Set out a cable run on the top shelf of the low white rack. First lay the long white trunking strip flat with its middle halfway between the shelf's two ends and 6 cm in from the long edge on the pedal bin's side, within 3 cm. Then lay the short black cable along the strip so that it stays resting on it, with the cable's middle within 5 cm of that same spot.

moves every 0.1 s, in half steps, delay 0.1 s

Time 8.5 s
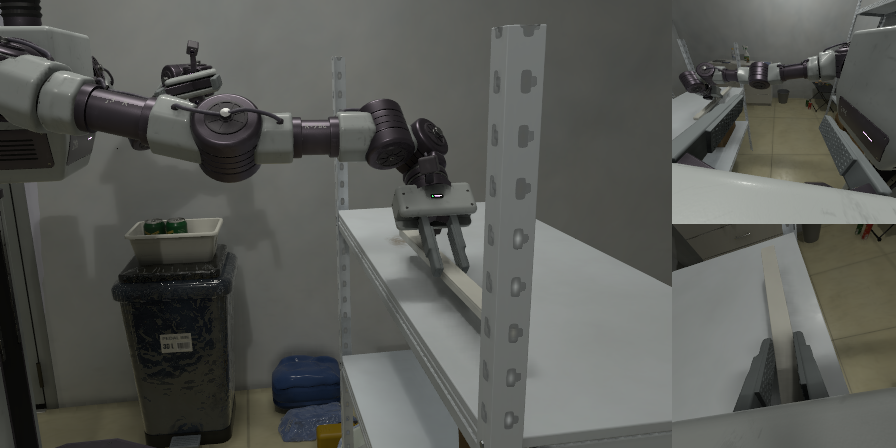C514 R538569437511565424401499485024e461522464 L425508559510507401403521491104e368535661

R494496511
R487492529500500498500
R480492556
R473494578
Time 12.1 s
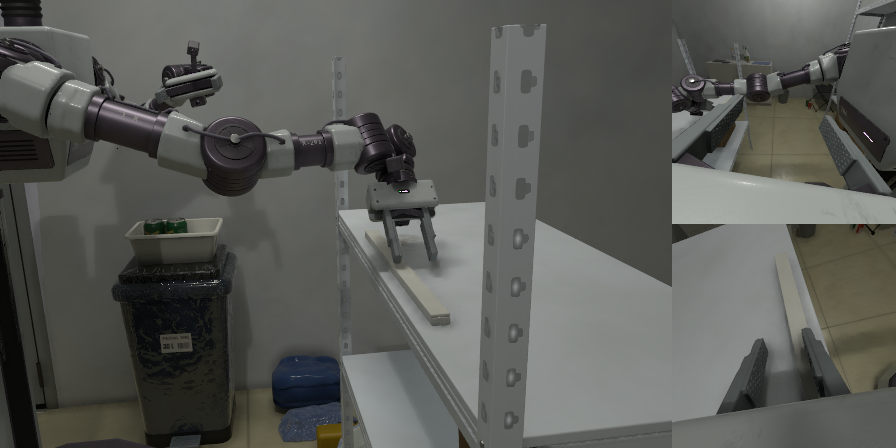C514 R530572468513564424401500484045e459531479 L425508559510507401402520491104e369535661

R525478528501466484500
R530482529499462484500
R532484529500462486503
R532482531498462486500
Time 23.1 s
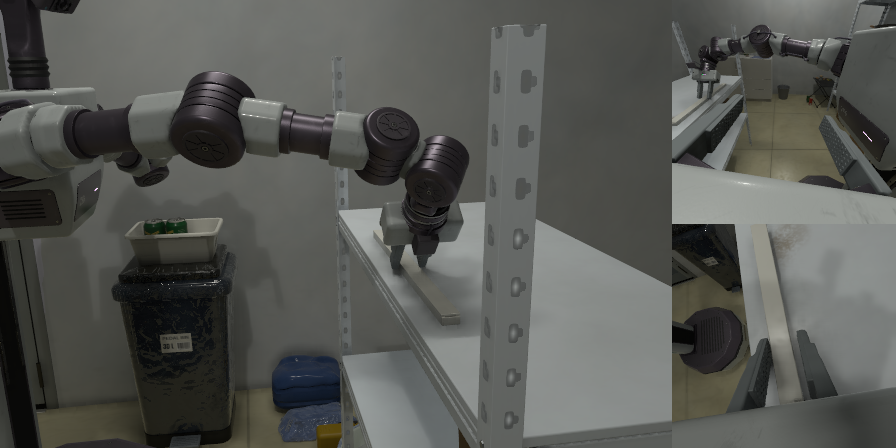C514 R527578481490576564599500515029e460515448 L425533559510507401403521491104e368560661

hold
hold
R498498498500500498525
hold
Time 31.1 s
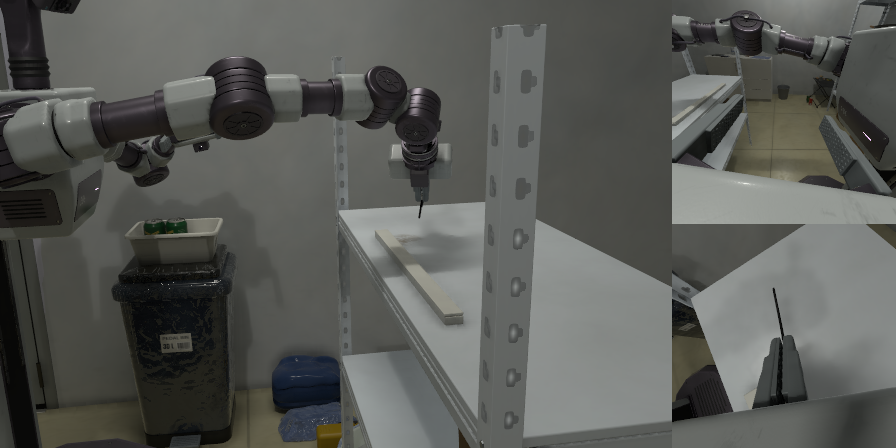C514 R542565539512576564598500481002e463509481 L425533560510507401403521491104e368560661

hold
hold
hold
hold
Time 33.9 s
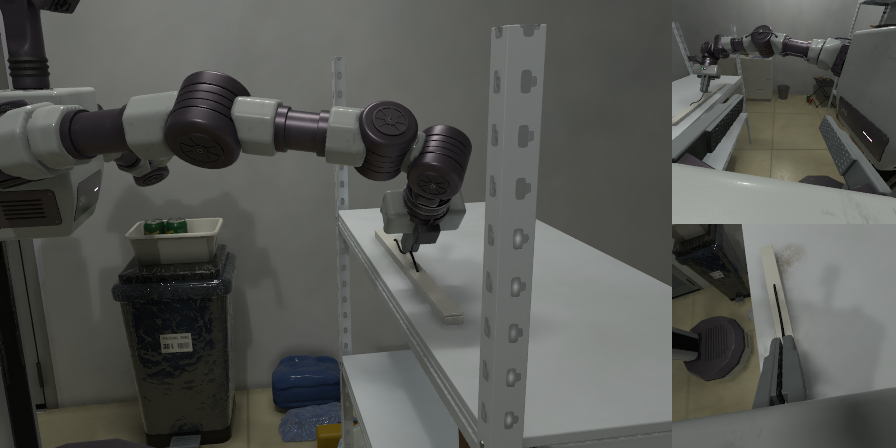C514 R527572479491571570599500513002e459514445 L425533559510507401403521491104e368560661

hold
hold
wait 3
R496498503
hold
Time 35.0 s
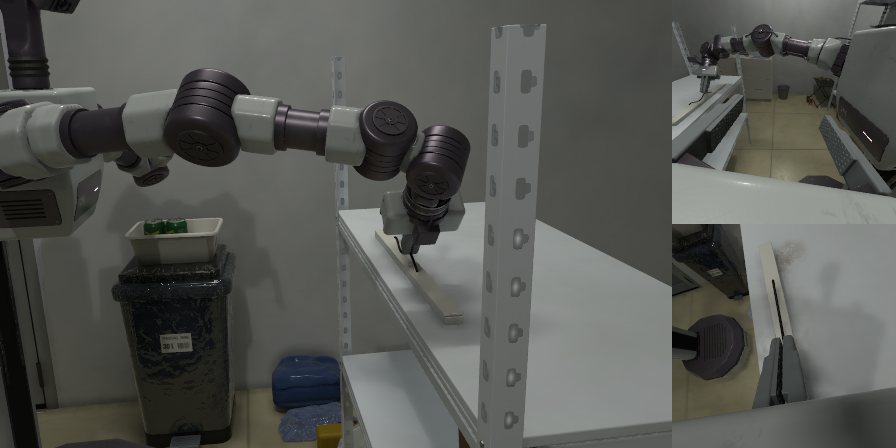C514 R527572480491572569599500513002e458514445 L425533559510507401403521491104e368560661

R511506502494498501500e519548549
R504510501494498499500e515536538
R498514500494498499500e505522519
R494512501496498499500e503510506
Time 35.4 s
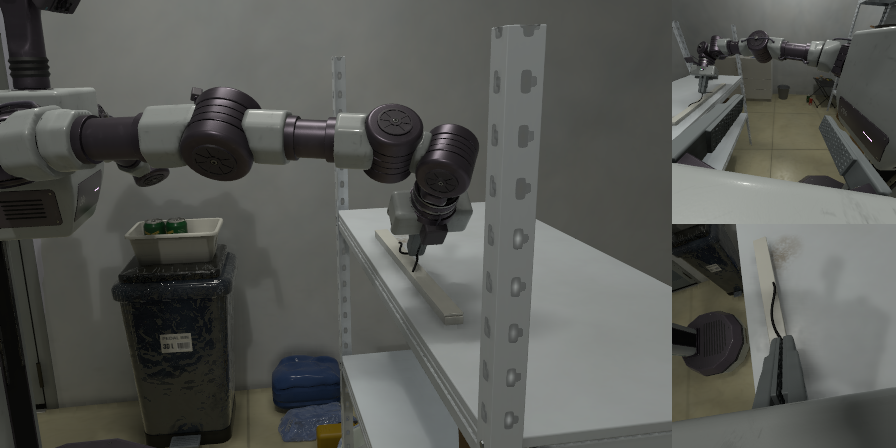C514 R530574480490574566599500514002e461520453 L425533559510507401403521491104e368560661

Re500506502
hold
hold
hold
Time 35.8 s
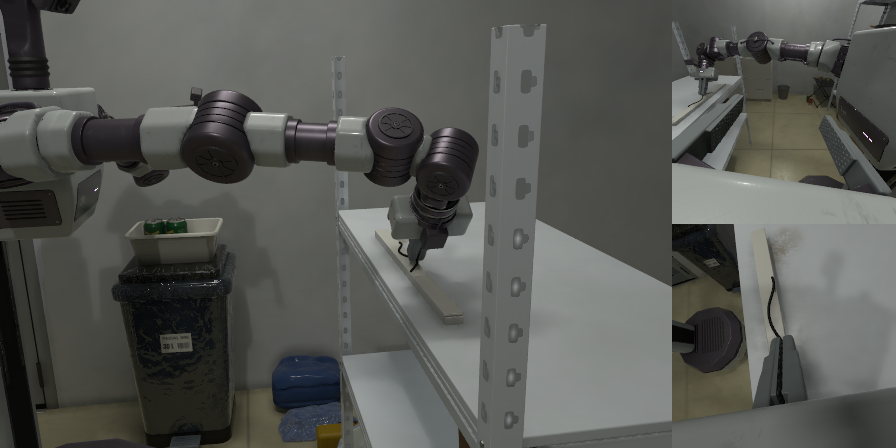C514 R530575480490575565599500515002e462521453 L425533559510507401403521491104e368560661

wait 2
R492500499
hold
R494498499
hold
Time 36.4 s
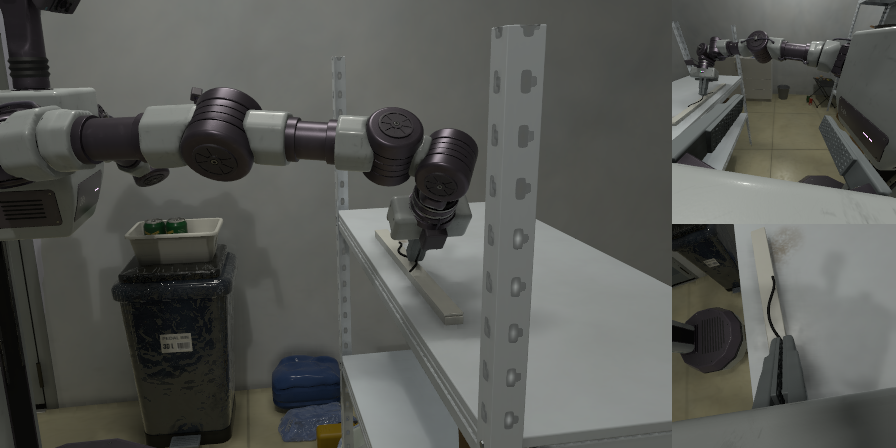C514 R529576480490575565599500515002e461520452 L425533559510507401403521491104e368560661

hold
hold
R494496501500500500514
R494494501500500500507
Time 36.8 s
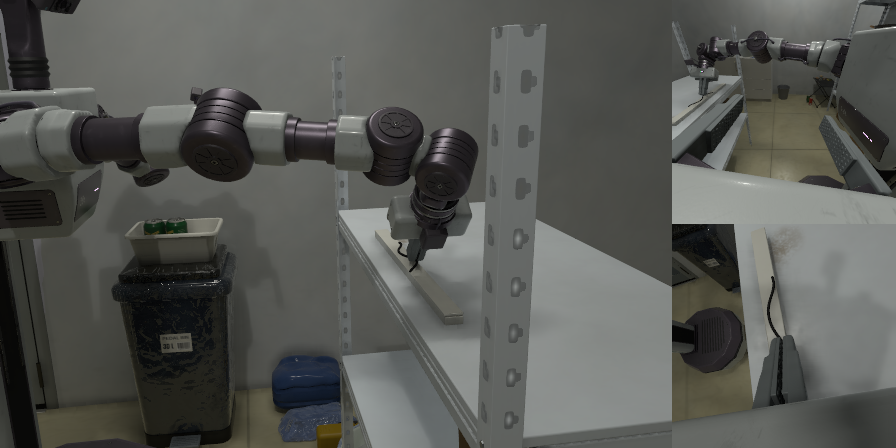C514 R530576480490575565599500515002e461520453 L425533559510507401403521491104e368560661

R494484499
R494472499
R491452495
R489442494
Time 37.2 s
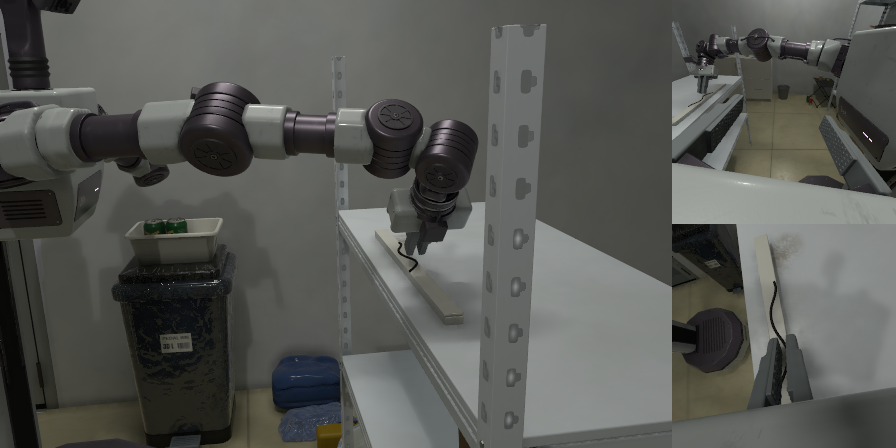C514 R529572480490575565599500515008e461518452 L425533559510507401403521491104e368560661

R491454494
Re494496491
R496496501
Re498514486
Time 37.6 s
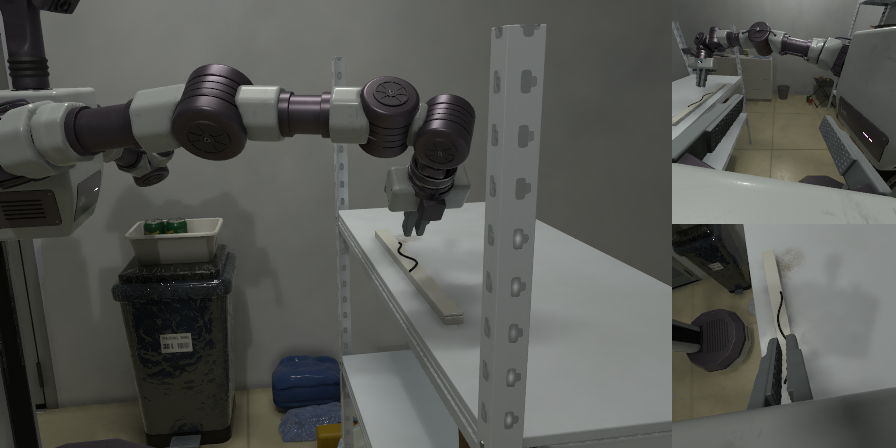C514 R529565479490576565599500515008e460513450 L425533559510507401403521491104e368560661

R496498501e499522492
Re501528492
Re506538501
Re511550514
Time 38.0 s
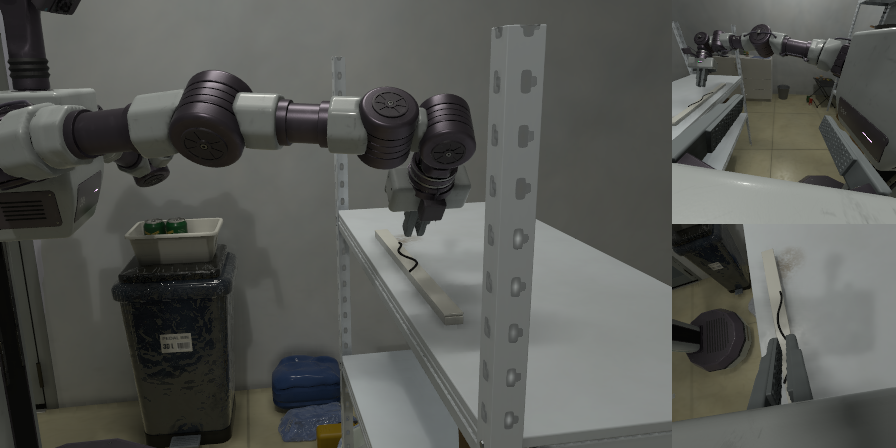C514 R529565479490576565599500515008e459514448 L425533559510507401403521491104e368560661

Re512558524
R489482496500500500540
R482448489502500500540
R476426480502500498540e488464478
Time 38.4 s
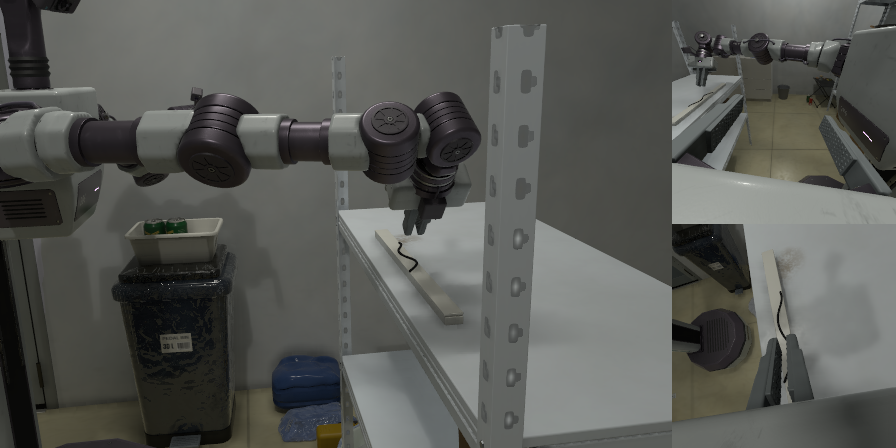C514 R529563478490576564599501515012e461522450 L425533559510507401402520491104e368560661

R474428480502498498540e491472485
R477446484500498500540
R482458489500500502540
R486470492500500502540
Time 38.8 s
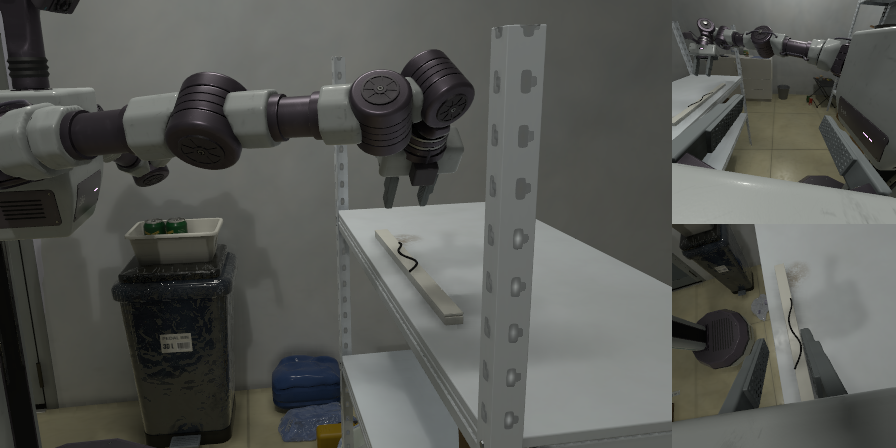C514 R525551475490576565599500516047e459515446 L425533559510507401403521491104e368560661

R491484494500500500532
hold
hold
hold
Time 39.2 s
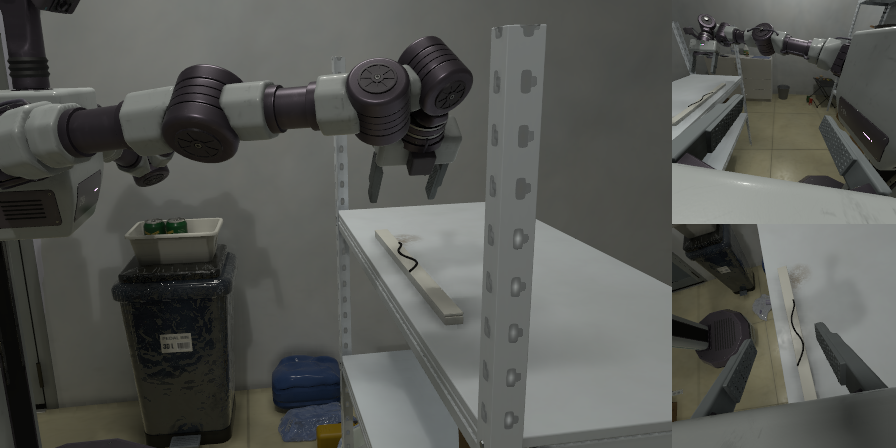C514 R524548474490576564599500516082e458513445 L425533559510507401403521491104e368560661

hold
hold
hold
hold
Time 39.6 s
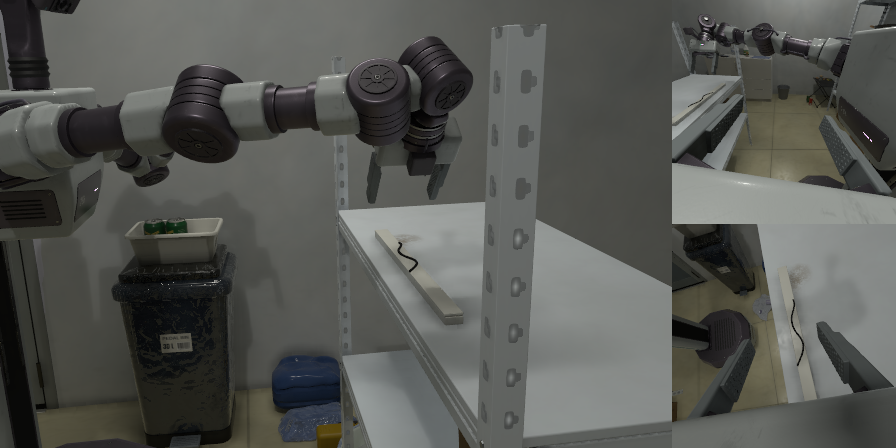C514 R524548474490576565599500516083e458513445 L425533559510507401403521491104e368560661

hold
hold
hold
hold
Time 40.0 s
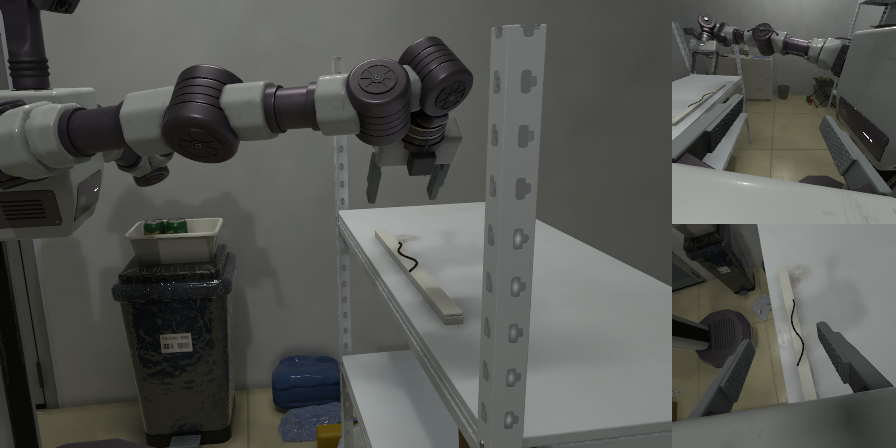C514 R524548474490576565599500516083e458513445 L425533559510507401403521491104e368560661

done
